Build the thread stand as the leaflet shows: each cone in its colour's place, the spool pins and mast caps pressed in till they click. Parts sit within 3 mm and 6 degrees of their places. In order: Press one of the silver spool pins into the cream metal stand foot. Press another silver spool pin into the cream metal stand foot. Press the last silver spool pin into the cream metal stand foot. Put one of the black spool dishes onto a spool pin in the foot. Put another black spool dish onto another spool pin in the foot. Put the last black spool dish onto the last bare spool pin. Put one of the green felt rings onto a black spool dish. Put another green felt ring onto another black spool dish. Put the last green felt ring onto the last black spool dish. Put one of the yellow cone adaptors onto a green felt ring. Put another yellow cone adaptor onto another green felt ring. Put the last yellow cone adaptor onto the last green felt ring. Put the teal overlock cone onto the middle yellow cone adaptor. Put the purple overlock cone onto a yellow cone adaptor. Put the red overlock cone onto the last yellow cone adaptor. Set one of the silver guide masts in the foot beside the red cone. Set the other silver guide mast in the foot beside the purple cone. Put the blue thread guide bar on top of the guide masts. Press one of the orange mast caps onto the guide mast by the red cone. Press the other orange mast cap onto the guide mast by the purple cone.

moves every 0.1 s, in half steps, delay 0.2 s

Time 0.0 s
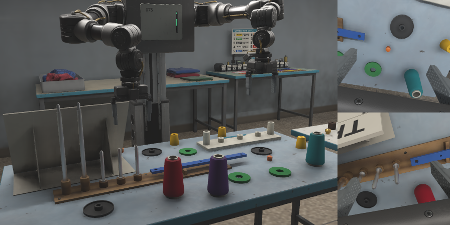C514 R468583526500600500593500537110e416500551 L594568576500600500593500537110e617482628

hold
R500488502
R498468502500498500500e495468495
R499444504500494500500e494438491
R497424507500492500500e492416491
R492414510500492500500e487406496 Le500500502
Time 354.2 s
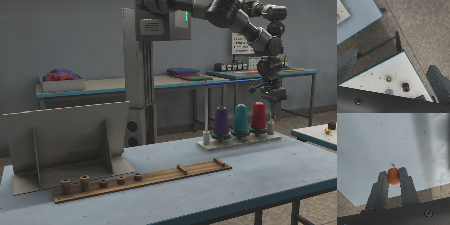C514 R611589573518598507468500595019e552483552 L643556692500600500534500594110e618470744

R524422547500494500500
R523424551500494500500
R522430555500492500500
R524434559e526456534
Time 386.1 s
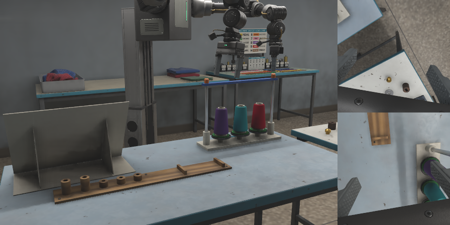C514 R557548564485599492448499586110e531448534 L643556692500600500534500594110e618469744

hold
hold
hold
hold
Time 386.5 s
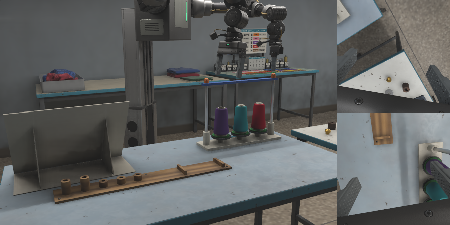C514 R558548564485599491448500586110e530448534 L643556692500600500534500594110e618469744

hold
hold
hold
hold
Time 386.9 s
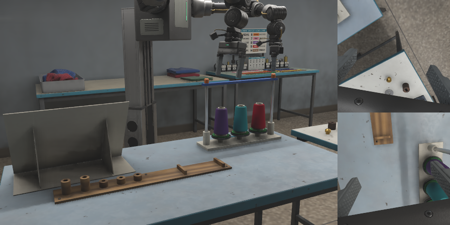C514 R558548563485599491448500586110e530448534 L643556692500600500534500594110e618469744

hold
hold
hold
hold
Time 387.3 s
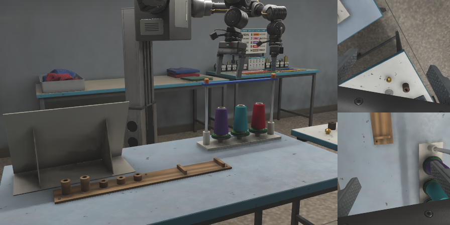C514 R558548564485599491448500586110e530448534 L643556692500600500534500594110e618469744

done
